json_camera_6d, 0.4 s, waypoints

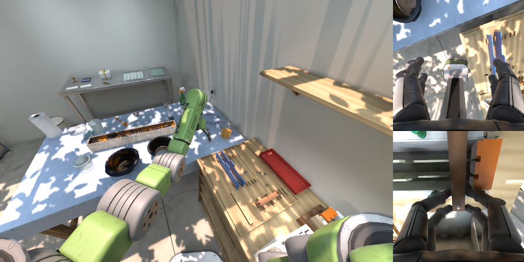R 673 558 435, 0 73 69, 40 63 -67, 24, tips 18 -20 147, 18 20 147, -18 19 147, -18 -20 147. L 2 41 751, 0 73 68, 100 -4 4, 126, tips 18 74 147, 18 -74 147, -18 -74 147, -18 74 147. Base. Camera 837, 0 -73 -68
{"right": {"position": [0.673, 0.558, 0.435], "rotation": [0.915, -0.278, 0.293, 0.404, 0.628, -0.665], "gripper": 0.024, "thumb": [0.018, -0.020, 0.147], "index": [0.018, 0.020, 0.147], "middle": [-0.018, 0.019, 0.147], "ring": [-0.018, -0.020, 0.147]}, "left": {"position": [0.002, 0.041, 0.751], "rotation": [-0.056, -0.682, 0.729, 0.998, -0.039, 0.041], "gripper": 0.126, "thumb": [0.018, 0.074, 0.147], "index": [0.018, -0.074, 0.147], "middle": [-0.018, -0.074, 0.147], "ring": [-0.018, 0.074, 0.147]}, "base": [0.000, 0.000, 0.000]}

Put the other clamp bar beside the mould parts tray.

{"right": {"position": [0.673, 0.557, 0.433], "rotation": [0.915, -0.278, 0.293, 0.404, 0.628, -0.665], "gripper": 0.005, "thumb": [0.018, -0.001, 0.139], "index": [0.018, -0.006, 0.135], "middle": [-0.018, -0.008, 0.134], "ring": [-0.018, 0.007, 0.134]}, "left": {"position": [0.001, 0.041, 0.752], "rotation": [-0.056, -0.683, 0.729, 0.998, -0.039, 0.040], "gripper": 0.126, "thumb": [0.018, 0.074, 0.147], "index": [0.018, -0.074, 0.147], "middle": [-0.018, -0.074, 0.147], "ring": [-0.018, 0.074, 0.147]}, "base": [0.000, 0.000, 0.000]}
